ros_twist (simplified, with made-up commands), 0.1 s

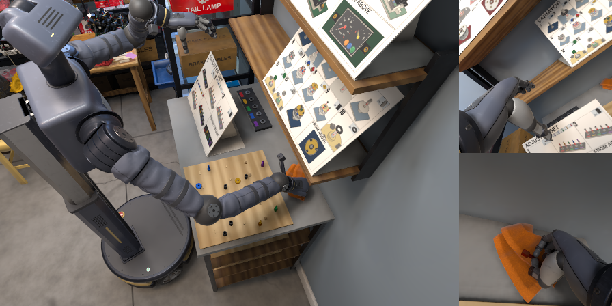R 649 -437 2, 21 30 -93, 82 -57 0, 0, tips 18 36 106, 20 53 108, 7 44 68, -10 42 59, -21 40 54. L 510 46 492, 38 -15 -91, -85 34 -41, 96, tips 15 12 123, 21 -106 124, 4 -106 125, -13 -107 122, -28 -104 102. Base. Camera 74 -769 1082, 33 48 -81, 82 -57 -1

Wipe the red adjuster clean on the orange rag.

right_twist: {linear: {x: 0.037, y: -0.029, z: -0.006}, angular: {x: -0.03, y: 0.01, z: -0.04}}
right_gripper: {position: 0.000}
right_thumb: {thumb_x: 0.000, thumb_y: 0.000, thumb_z: 0.000}
right_index: {index_x: 0.000, index_y: 0.000, index_z: 0.000}
right_middle: {middle_x: 0.000, middle_y: 0.000, middle_z: 0.000}
right_ring: {ring_x: 0.000, ring_y: 0.000, ring_z: 0.000}
right_little: {little_x: 0.000, little_y: 0.000, little_z: 0.000}
left_twist: {linear: {x: 0.000, y: 0.000, z: 0.000}, angular: {x: 0.00, y: 0.00, z: 0.00}}
left_gripper: {position: 0.096}
left_thumb: {thumb_x: 0.000, thumb_y: 0.000, thumb_z: 0.000}
left_index: {index_x: 0.000, index_y: 0.000, index_z: 0.000}
left_middle: {middle_x: 0.000, middle_y: 0.000, middle_z: 0.000}
left_ring: {ring_x: 0.000, ring_y: 0.000, ring_z: 0.000}
left_little: {little_x: 0.000, little_y: 0.000, little_z: 0.000}
cmd_vel: {linear: {x: 0.000, y: 0.000}, angular: {z: 0.00}}
